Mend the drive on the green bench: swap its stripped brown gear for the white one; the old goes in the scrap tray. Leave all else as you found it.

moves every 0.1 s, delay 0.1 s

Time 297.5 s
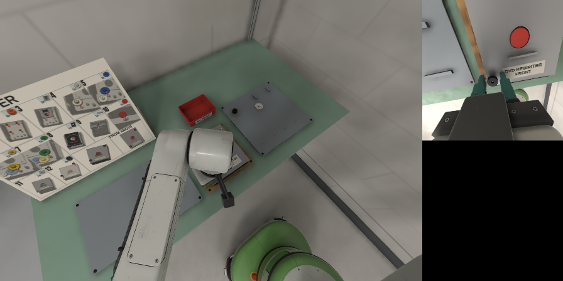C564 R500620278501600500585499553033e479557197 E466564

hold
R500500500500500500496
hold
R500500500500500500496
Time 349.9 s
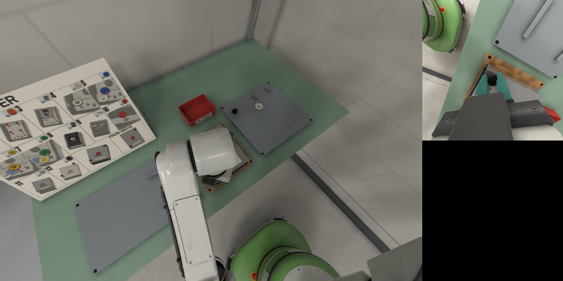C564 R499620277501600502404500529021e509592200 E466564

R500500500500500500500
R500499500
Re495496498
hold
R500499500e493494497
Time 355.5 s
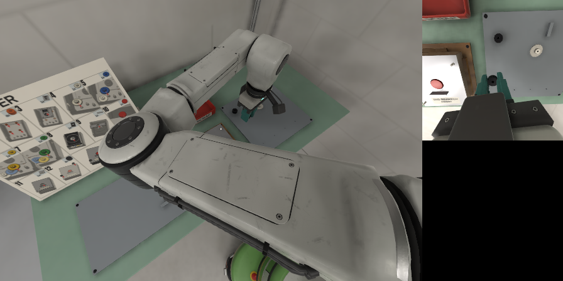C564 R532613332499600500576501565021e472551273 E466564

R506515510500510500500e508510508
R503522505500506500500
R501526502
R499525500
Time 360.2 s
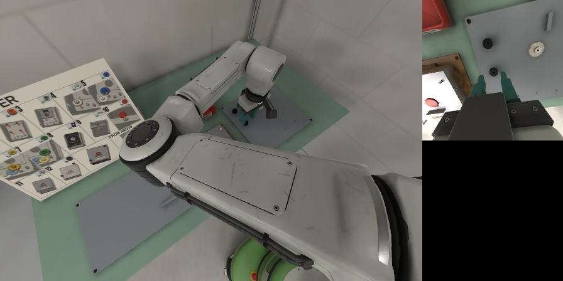C564 R533620334500600500584500554032e475557275 E466564

R494487489500514500496e491485493
R492494487500518500500
R490496485499519500496
R489497484499519500500
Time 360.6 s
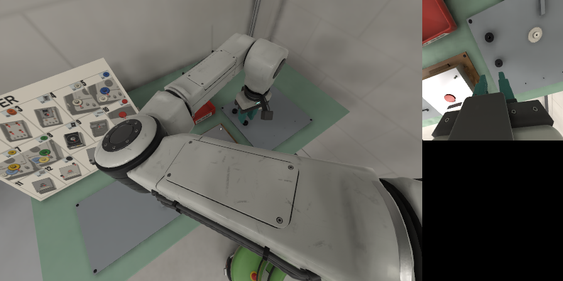C564 R530614329499600500593501536024e472551271 E466564

R489498484500519500496
R489499484500519500500
R489499483500519500500
R489498483500518500500
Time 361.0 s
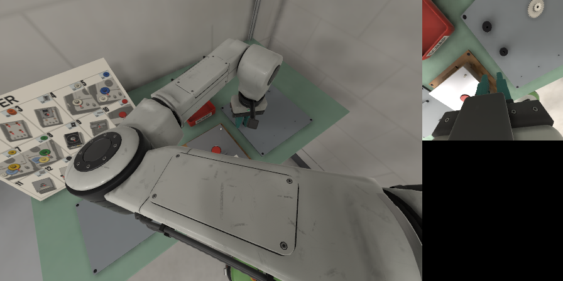C564 R525614323499600500600501509020e468547264 E466564

R490498483500518500500e492486483
R490498483500519500500
R489499483500519500503
R489499483499518500500
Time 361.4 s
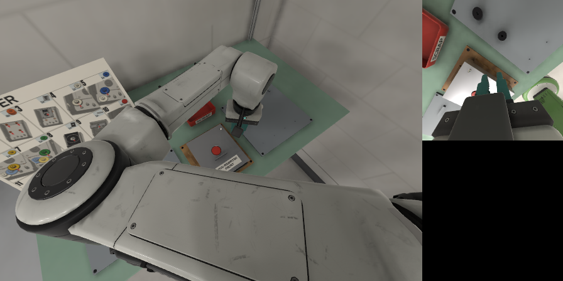C564 R521613315499600500598501482020e465542257 E466564

R489499483499518500500
R489498484500519500500
R490498484500519500496
R490498484500519500500
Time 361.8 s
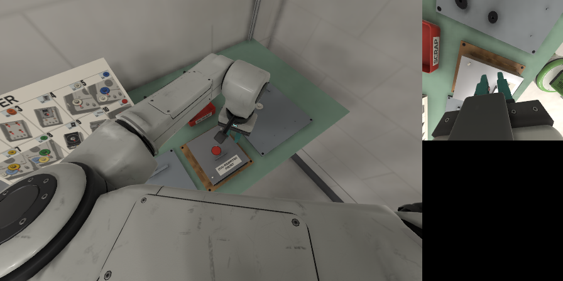C564 R516612308499600500590501456023e463538248 E466564

R489498484500518500500
R489499483500518500500e499495477
R490500484500518500500e501502475
R490500485500517500500e501501477
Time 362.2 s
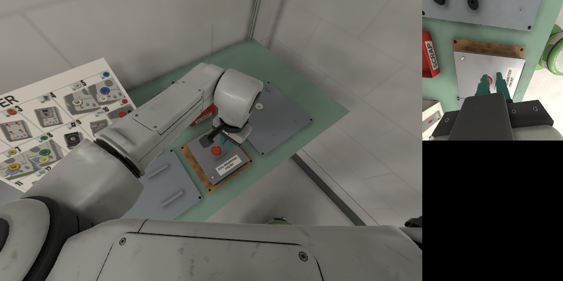C564 R511612301500600500575501434018e461534240 E466564

R491499487500515500500e501497482
R493500489500513500500e502501484
R494500491500511500500e502502486
R495505493500507500500
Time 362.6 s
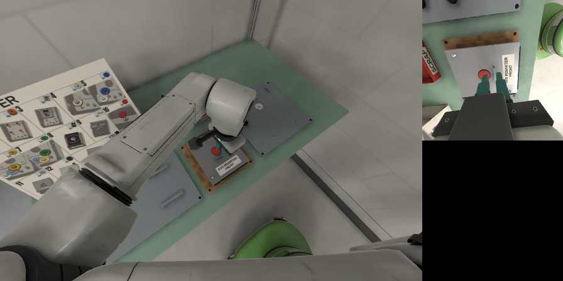C564 R508612296500600501560501420018e462535231 E466564

R496509496500504500500
R498510498
R500509499
R501505499
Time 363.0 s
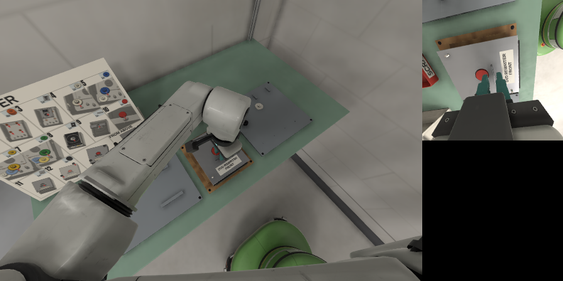C564 R506616295500600501555501416018e462536228 E466564

hold
R500500500
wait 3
R500500500500500500496
R500502500
R500504500
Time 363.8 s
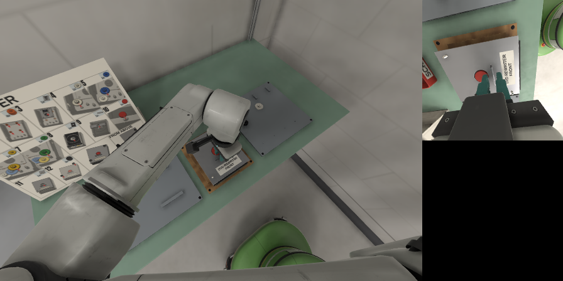C564 R507617295500600501555501417018e463537228 E466564

R501504500500500501506
R501504500
R501504500
R500503499
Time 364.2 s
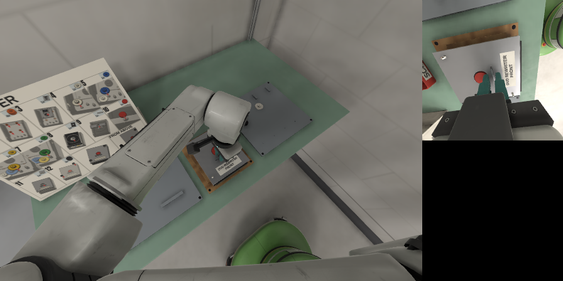C564 R507618295499600501555501417014e463538228 E466564

R500502499
hold
hold
R500501500
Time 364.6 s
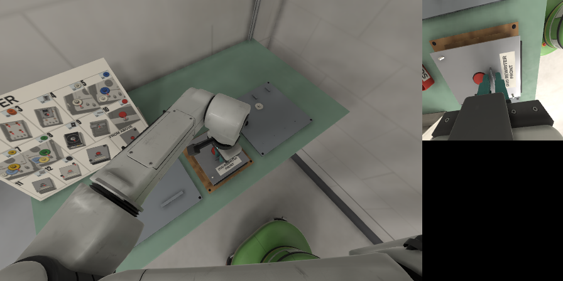C564 R507620294499600501555501417014e463539228 E466564

hold
hold
R501501500
hold
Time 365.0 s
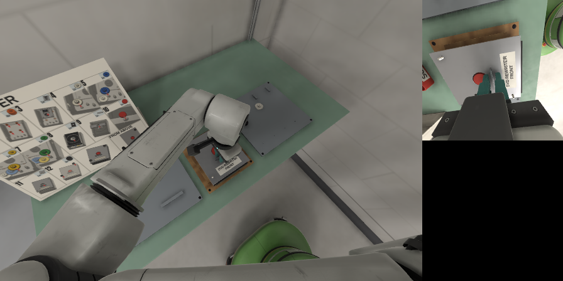C564 R507620294499600501555501417014e463539228 E466564

R500501500
R500501500
hold
R500501500
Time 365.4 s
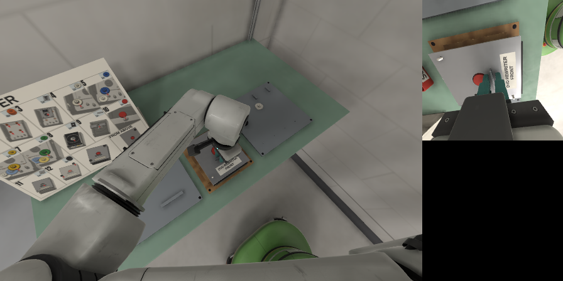C564 R507621294499600501555501417014e463539228 E466564

R500501500
R500500500
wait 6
R500499500
R500498500
hold
hold
hold
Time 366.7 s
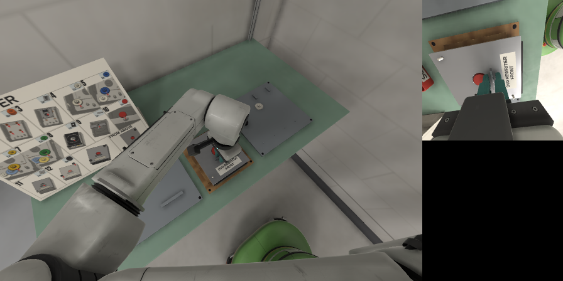C564 R507620295499600501555501417014e463539228 E466564

R500501500
R501501500500500500486
R501501500
hold
hold
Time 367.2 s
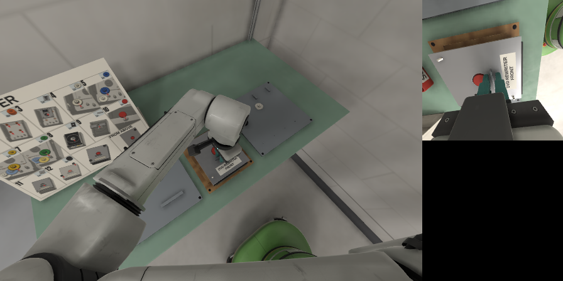C564 R507621295499600501555501417014e463540228 E466564

hold
hold
hold
hold
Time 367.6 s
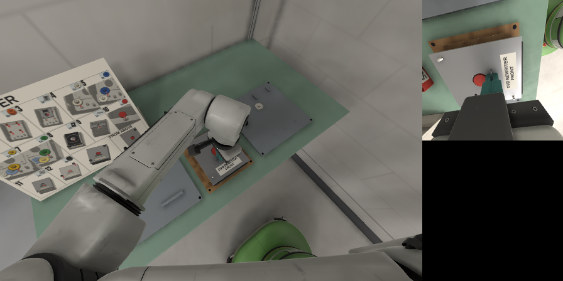C564 R507621295499600501555501417003e463540228 E466564

R500499500
R500498500
R500497500
R500497500
R500497500
R500497500
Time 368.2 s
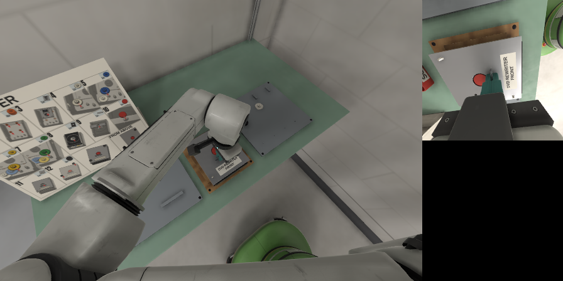C564 R507620295499600500555501417003e463539228 E466564

R500496500
R500494500
R500493500
R500493500
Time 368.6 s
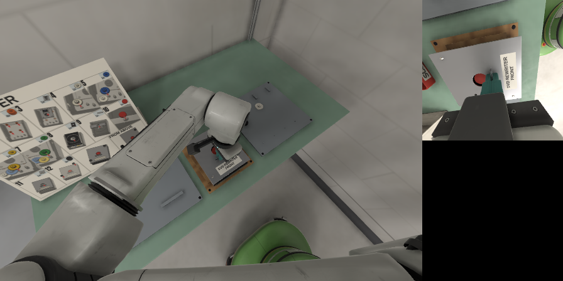C564 R507618295499600500555501417003e463538228 E466564

R500493500
R500494500
R500494500
R500494500
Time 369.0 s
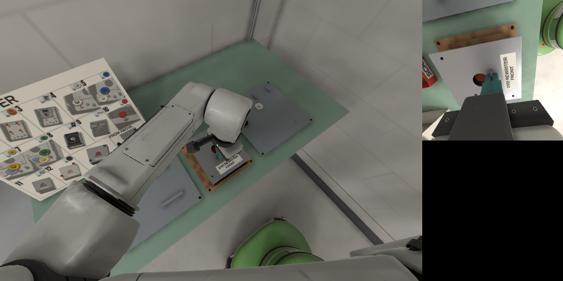C564 R507616295499600500555501417003e462537228 E466564

R500493500
R500493500
hold
R501498499
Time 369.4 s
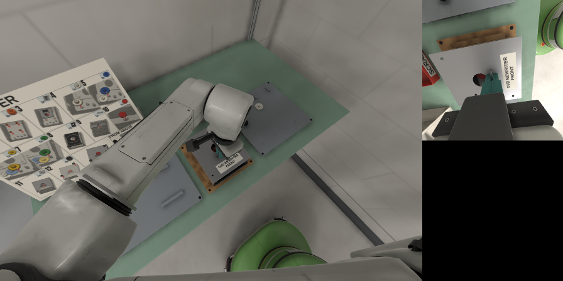C564 R507613295499600500555501417003e462535228 E466564

hold
R500499500
hold
hold
hold
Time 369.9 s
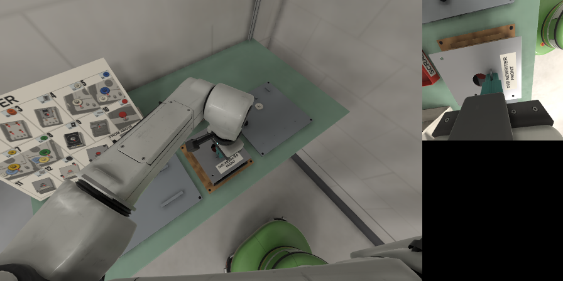C564 R507613295499600500555501417003e462535228 E466564

R497496498e501501494
R493494495e502503487
R488492492e504505479
R483492489e505501475
R476494485
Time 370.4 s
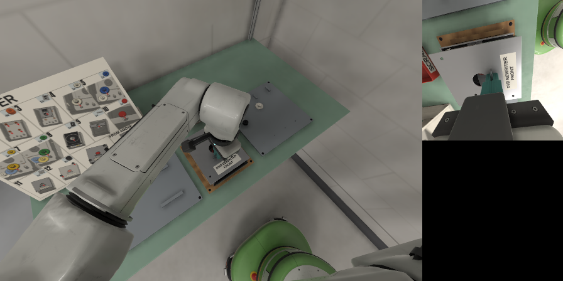C564 R504611293499600500555501417003e463536223 E466564

R470498481e510499464
R466500478e514506459
R463501477e515503461
R462501476e514495465
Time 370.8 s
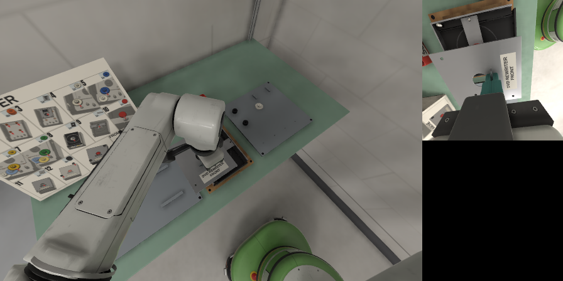C564 R492610285499600501555501417003e467537208 E466564

R462501475e513490469
R463501475
R464500475
R463500476
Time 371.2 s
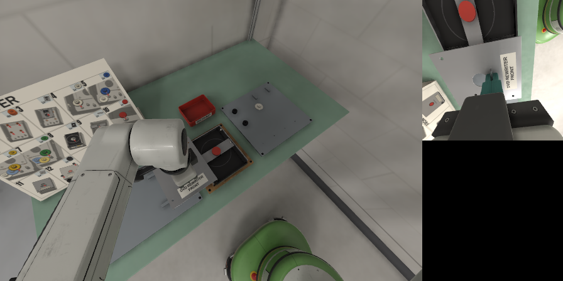C564 R476611275499600500555501417003e472534195 E466564

R463500476
R463499476
R463499476
R463499475e506494491
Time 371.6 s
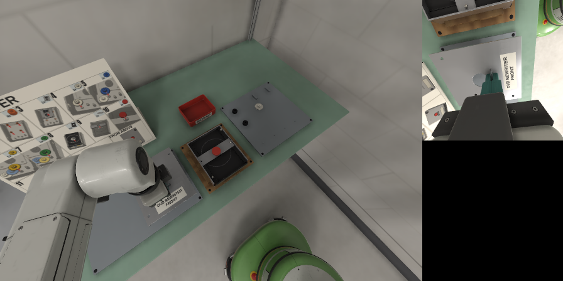C564 R461612265499600500555501417003e477532187 E466564

R462499476
R463499476
R464500476
R464500476
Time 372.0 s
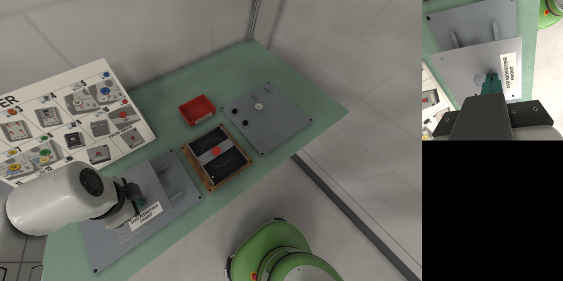C564 R445611255499600500555501417003e479531184 E466564

R464501476e500500500
R468506479e498502503
R473512482e498506504
R483519488
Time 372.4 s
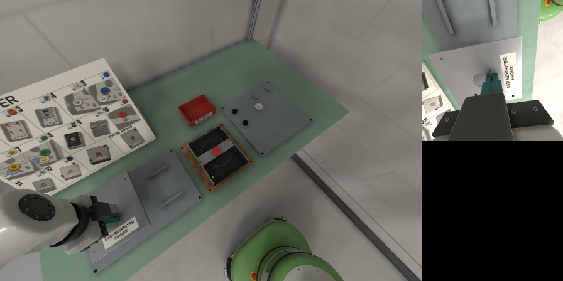C564 R431613246500600501555501417003e480532183 E466564

R493523494
R498523498
R500519499
R500514500
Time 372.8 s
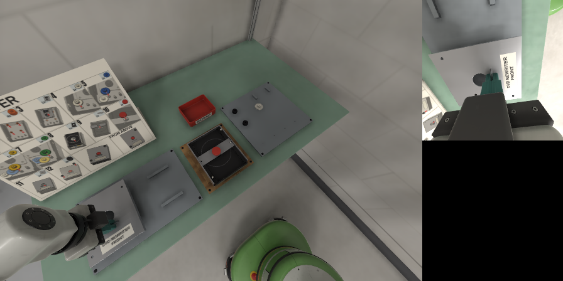C564 R426622242499600500555501417003e479537185 E466564

R501510501
hold
hold
R500499500
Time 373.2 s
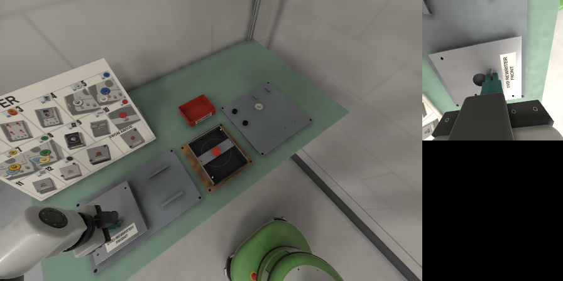C564 R426627242499600500555501417003e480540186 E466564

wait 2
R501500500
hold
R501501501
R501501501
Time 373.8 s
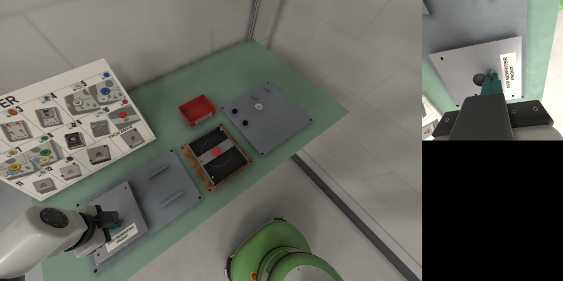C564 R426627242499600500555501417003e480541186 E466564

R501501501
R500501500
R500501500
R500501500
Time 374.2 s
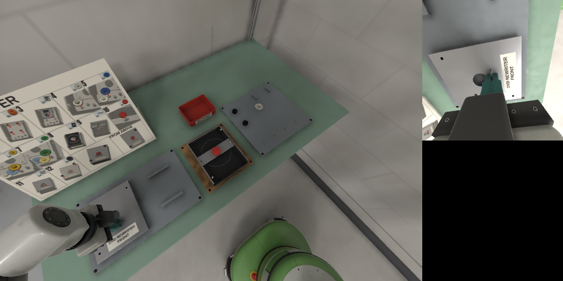C564 R426628243499600500555501417003e480541186 E466564

R500499500
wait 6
R501500500
hold
R500501500
hold
R500502500
hold
hold
hold
hold
hold
R500501500
R500500500500501500517
hold
R500500500500500500500
hold
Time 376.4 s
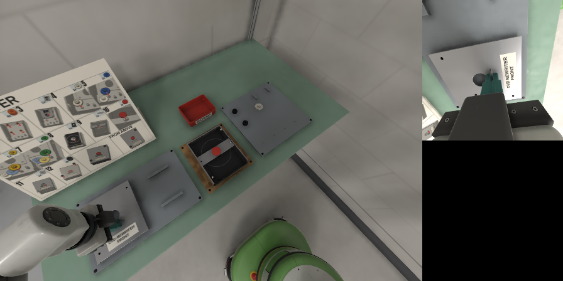C564 R426627243499600500555501416003e480541186 E466564

hold
hold
hold
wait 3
R500495500
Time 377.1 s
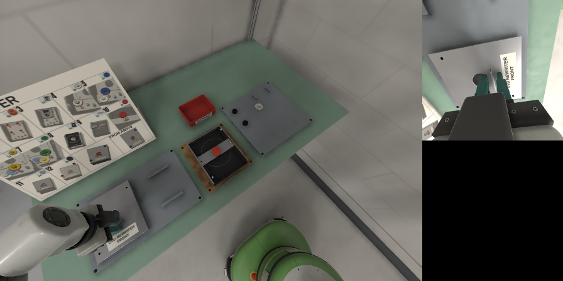C564 R426628243499600501555501416020e480541186 E466564

R500490500
R499483501
R500478502500500500524
R504472504
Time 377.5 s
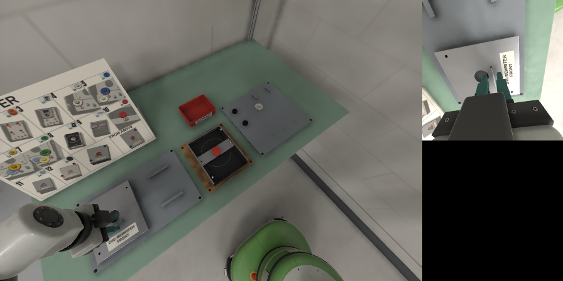C564 R426623243499600500555501416020e479539186 E466564

R511471507
R522478515e500485496
R532487523e499489499
R538494528e498495502
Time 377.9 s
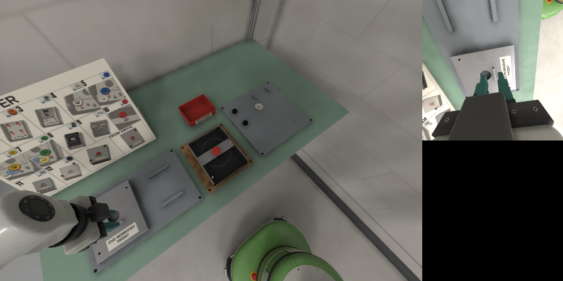C564 R432613248499600500555501416029e480533184 E466564

R539496529e497498504
R539499529e495501507
R539500530e493502510
R538499530e491503513
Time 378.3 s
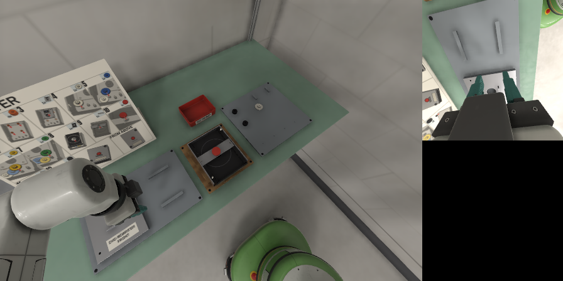C564 R449612260499600500555501416044e478532185 E466564

R537498530e490503515
R538498529e489504518
R539498530e488505521
R539498529e488506523
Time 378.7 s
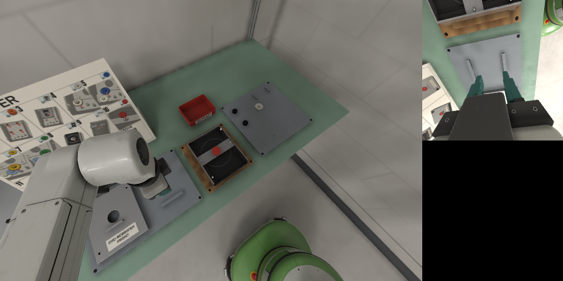C564 R464611272499600500555501416044e474533191 E466564

R538498529e488507526
R538499529e487508529
R538500528e487509532
R537500527e488510534
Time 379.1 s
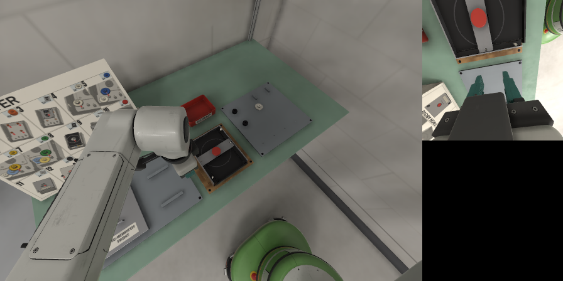C564 R480611284499600500555501416044e469536202 E466564

R535499527e490509536
R533499525
R530498522
R527501519
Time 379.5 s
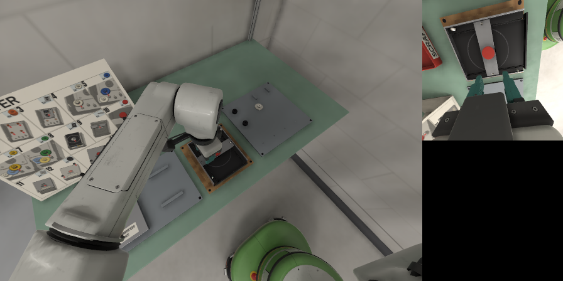C564 R495611294499600500555501416044e465540217 E466564

R522504516
R513510511
R505514505
R502514502
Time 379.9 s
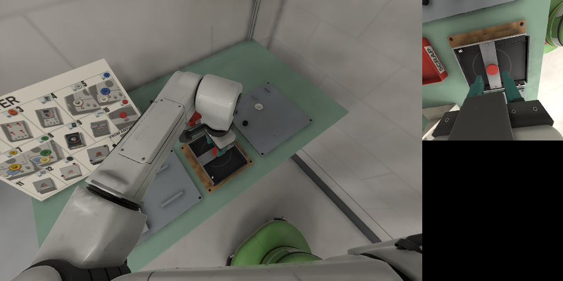C564 R502613300499600500555501416044e464544228 E466564

R501510500
R501505500
hold
hold
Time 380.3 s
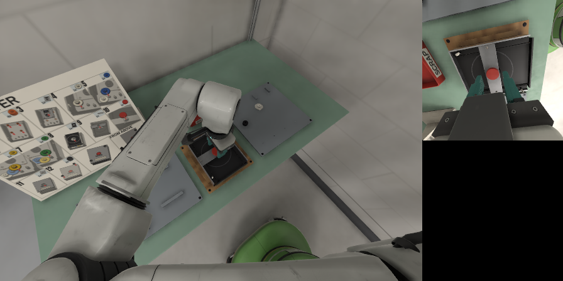C564 R503617300499600500555501416044e465547228 E466564

R500500500500500500496
R499502500
R499504500
R500505500500500500506
R501505501
R500505501
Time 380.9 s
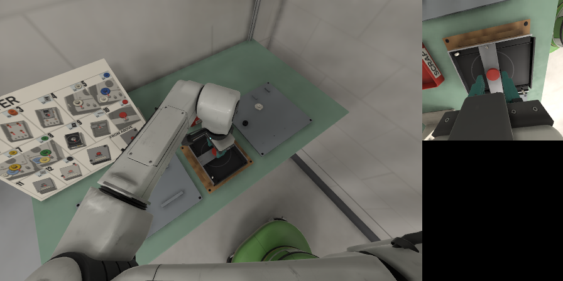C564 R503618300499600500555501416040e465547228 E466564

R500505500
R500506499
R500506499
R500504500
